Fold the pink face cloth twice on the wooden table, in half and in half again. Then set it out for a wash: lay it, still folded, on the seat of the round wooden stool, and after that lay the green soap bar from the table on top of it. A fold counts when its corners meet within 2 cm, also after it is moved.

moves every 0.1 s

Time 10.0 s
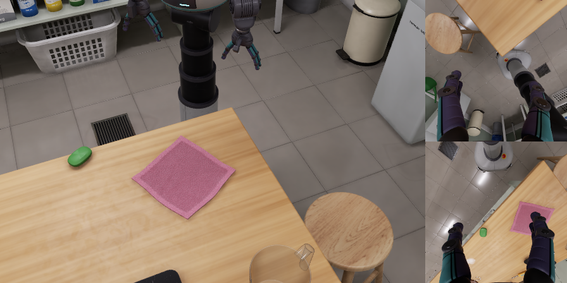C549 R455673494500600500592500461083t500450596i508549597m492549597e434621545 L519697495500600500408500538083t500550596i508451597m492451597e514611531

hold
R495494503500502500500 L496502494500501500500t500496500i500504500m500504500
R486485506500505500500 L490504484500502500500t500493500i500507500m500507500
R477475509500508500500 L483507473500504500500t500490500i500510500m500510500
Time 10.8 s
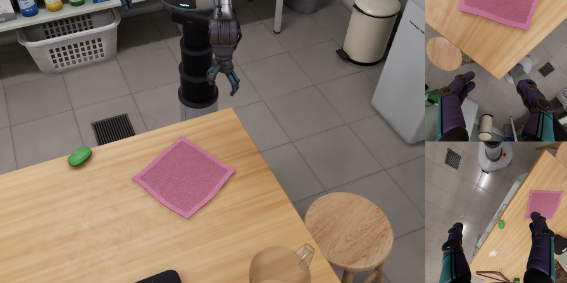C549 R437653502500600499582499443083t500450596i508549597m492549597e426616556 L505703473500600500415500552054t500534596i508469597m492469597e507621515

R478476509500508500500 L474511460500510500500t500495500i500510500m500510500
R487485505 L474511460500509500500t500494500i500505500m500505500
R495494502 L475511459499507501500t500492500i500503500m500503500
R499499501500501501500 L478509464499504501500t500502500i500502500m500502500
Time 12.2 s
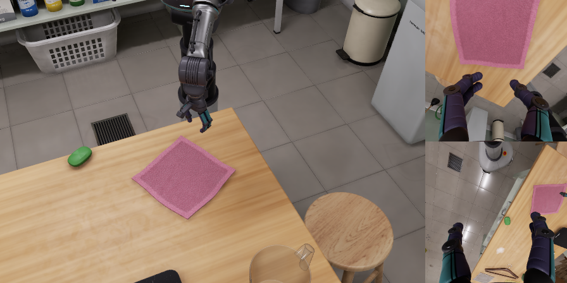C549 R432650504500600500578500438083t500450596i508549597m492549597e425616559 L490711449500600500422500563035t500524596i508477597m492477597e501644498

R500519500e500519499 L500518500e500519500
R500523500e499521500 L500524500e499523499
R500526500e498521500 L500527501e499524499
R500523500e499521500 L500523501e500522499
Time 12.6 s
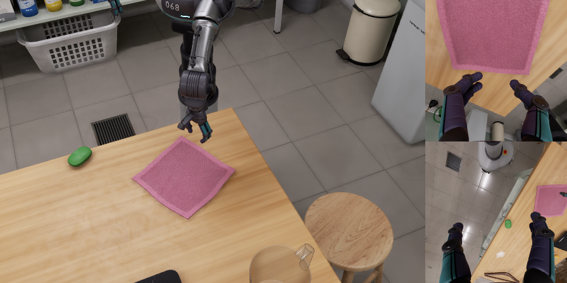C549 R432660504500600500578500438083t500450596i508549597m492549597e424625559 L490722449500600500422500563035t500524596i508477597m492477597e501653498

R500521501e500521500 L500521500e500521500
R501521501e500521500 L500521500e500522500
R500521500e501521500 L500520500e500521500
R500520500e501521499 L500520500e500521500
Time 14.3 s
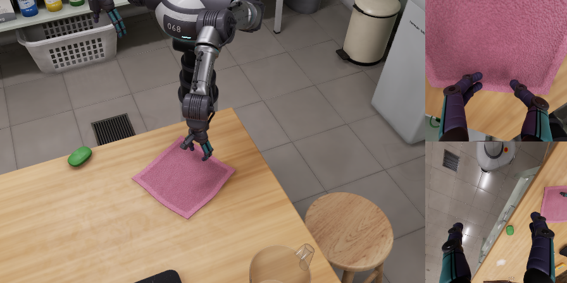C549 R432676504500600500578500438083t500450596i508549597m492549597e425643558 L490738448500600500422500563035t500524596i508477597m492477597e502672498

L502505498
L500505499
L500505500
L500506501
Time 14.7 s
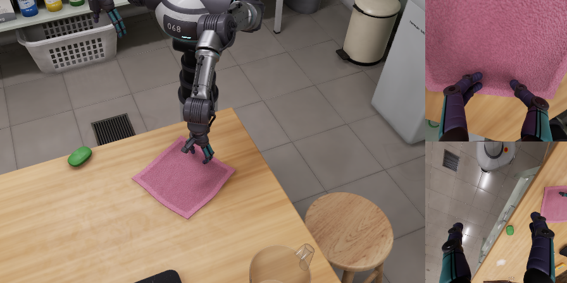C549 R432676504500600500578500438083t500450596i508549597m492549597e425643558 L491740448500600501422500562035t500524596i508477597m492477597e502674497

L500506501
L500505500
L500500500
L500499500
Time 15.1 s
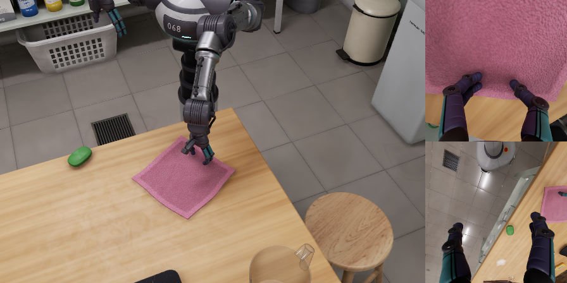C549 R432675504500600499578500438083t500450596i508549597m492549597e425643559 L491741448500600500422500562035t500524596i508477597m492477597e502674497

hold
hold
Lt500500499
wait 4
L503501503t500500501
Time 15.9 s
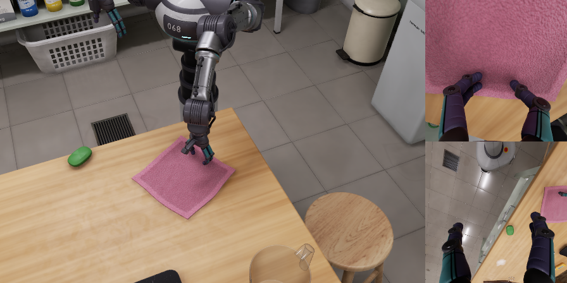C549 R432676504500600500578500438083t500450596i508549597m492549597e425643559 L491741448500600501422500562035t500524595i508477597m492477597e502674497

L506501508
L509501513
L511500516
L512500518
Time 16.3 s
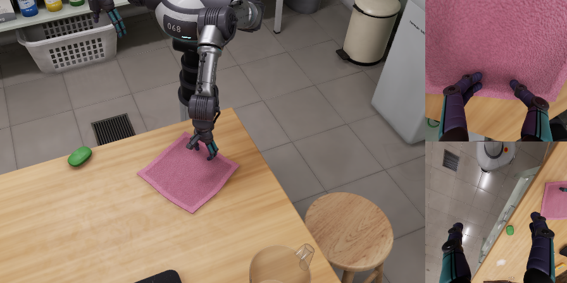C549 R432676504500600500578500438083t500450596i508549597m492549597e425643558 L494741453500600501422500562035t500524596i508477597m492477597e503669499

L513501519
L513501518
L513500518
L513500518
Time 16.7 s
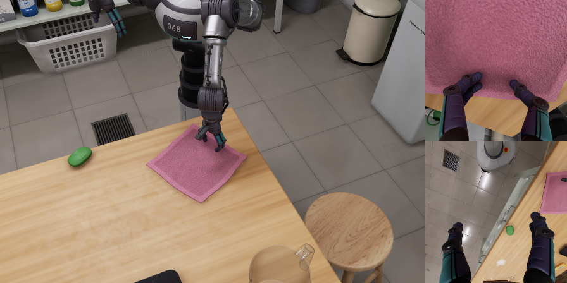C549 R432676504500600500578500438083t500450596i508549597m492549597e425643558 L500741461500600501422500562035t500524596i508477597m492477597e505662502

L513501518
L510501514t500500499
L507500510
L504500506
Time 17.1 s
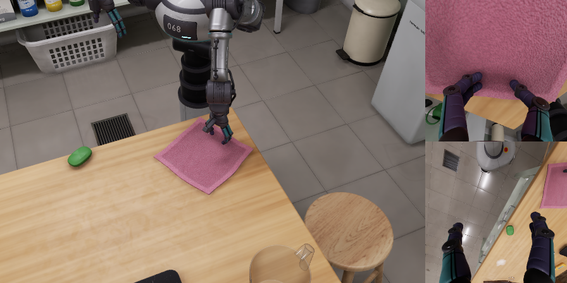C549 R432676504500600500578500438083t500450596i508549597m492549597e425643559 L504741467500600501422500562035t500523596i508477597m492477597e507658504

hold
hold
L502488497499500501500
L504477491t500501501m500499500
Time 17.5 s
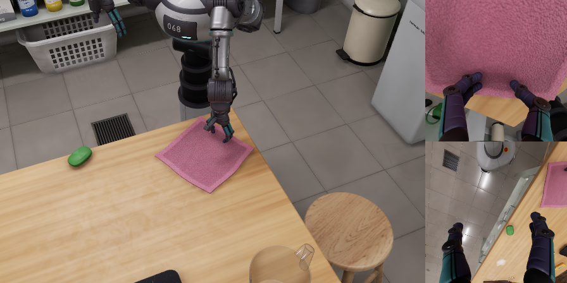C549 R432676504500600500578500438083t500450596i508549597m492549597e425643559 L505739467500600500422500562035t500524595i508477597m492477597e508656505

L508480476i500499500
L511490460
L514499452
L515503452
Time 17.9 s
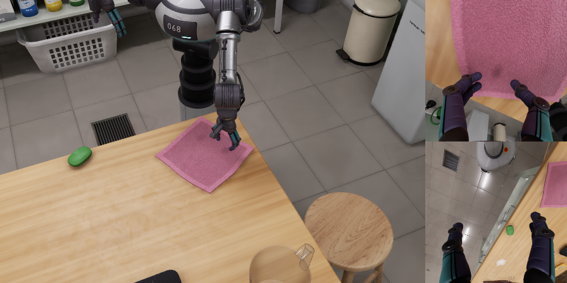C549 R432676504500600500578500438083t500450596i508549597m492549597e425643559 L509734452499600500422499562037t500525596i508476597m492476597e512662499

L512503461
L508502472
L504500485
hold
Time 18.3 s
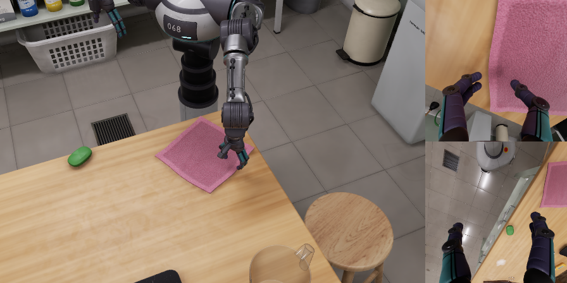C549 R432676504500600500578500438083t500450596i508549597m492549597e425643559 L513736439500600500422500562037t500525596i508476597m492476597e516675492

hold
L500499500
L500500500t500499500
L500502500i500501500m500501500
L500504500
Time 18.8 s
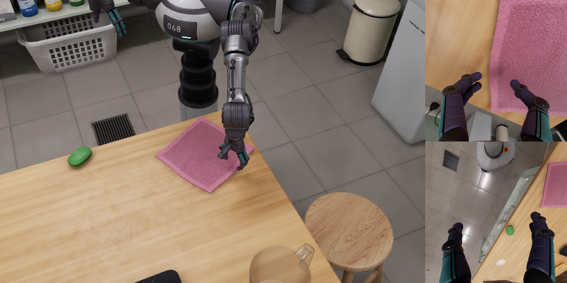C549 R432676504500600500578500438083t500450596i508549597m492549597e425643558 L513736439499600500422500562037t500524596i508476597m492476597e516675492

L500505500
L500506501
L500506501
L500505500
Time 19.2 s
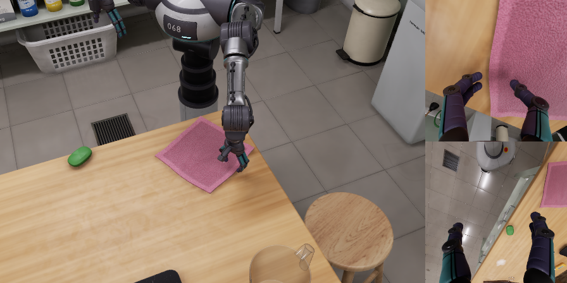C549 R432676504500600500578500438083t500450596i508549597m492549597e425643558 L513738439499600500422500562036t500524596i508477597m492477597e516676491

L500505500
L500505500
L500506500
L500506500
